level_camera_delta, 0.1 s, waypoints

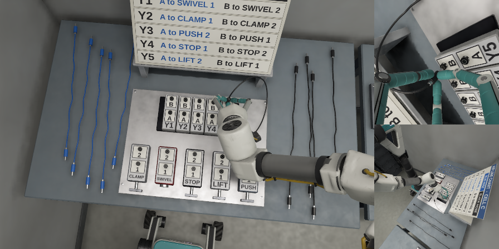R 126 989 323, 5 82 58, -90 28 -32, 8, tips 0 -12 198, 6 4 198, -10 7 199. Base. Camera 1083, -1 97 24, 100 1 0

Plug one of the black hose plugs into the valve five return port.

R501506500499501500492t500503499i500500500m504496498
